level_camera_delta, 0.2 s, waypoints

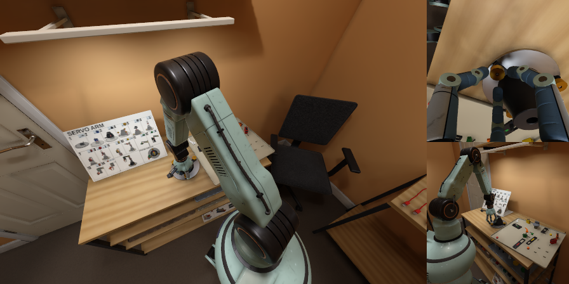R -152 702 398, 0 100 1, -48 -1 88, 34, tips 0 -25 147, 22 12 147, -22 13 147. Base. Head -48 48. Camera 1553, 0 74 67, 100 0 0

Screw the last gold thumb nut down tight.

R500504499500500500499t500500500i500500500m500500500 B500500500
